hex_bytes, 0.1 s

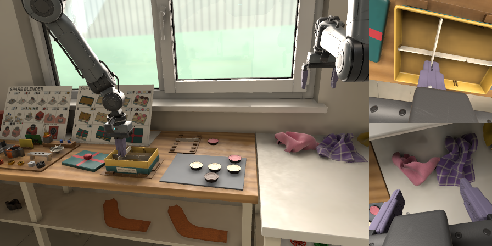R 502 214 972, 4 98 17, 97 0 -23, 94. L -266 416 887, 0 100 0, 97 0 -23, 1. Base. Camera 488, -2 33 94, 100 6 0

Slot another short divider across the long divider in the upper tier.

80080080080080080000080480382A800800800FFB800800800
